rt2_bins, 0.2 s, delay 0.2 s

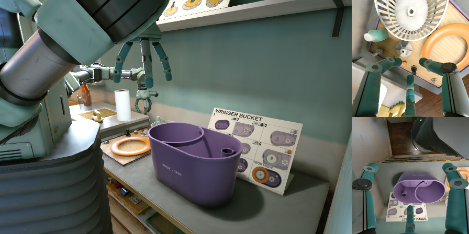R 361 -127 1280, 0 0 -100, 0 100 0, 142, tips 0 -82 147, 71 41 147, -71 41 147. L 421 622 989, 2 4 -100, 8 -100 -3, 43, tips 0 30 146, 25 -14 146, -26 -15 146. Base. Camera 309 -641 1332, 24 93 -29, 97 -25 -1

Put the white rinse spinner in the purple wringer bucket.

0 128 128 128 128 128 128 0 128 128 128 128 128 128 128 128 128 128 134 105 129 126 129 176 128 128 128 128 128 128 128 128 128 128 128 128
